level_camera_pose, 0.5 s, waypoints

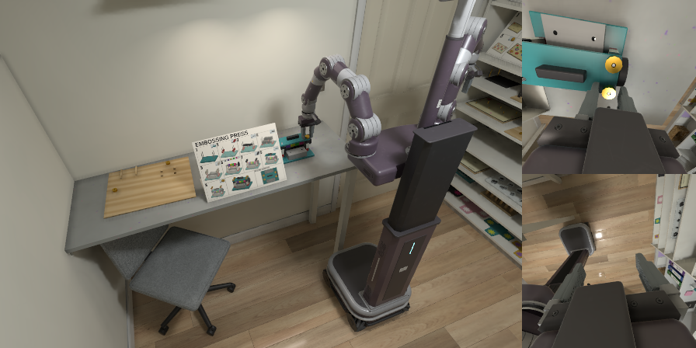R 944 765 1475, 0 100 0, 94 0 34, 94. L 204 978 1464, 0 100 0, 96 0 28, 36. Base. Camera 1094, -3 65 76, 100 5 0
R736691619500600500594500534094 L551745616500600500596500528036 B500500500

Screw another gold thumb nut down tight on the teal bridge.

L551745616500600500563500577036 B500499500
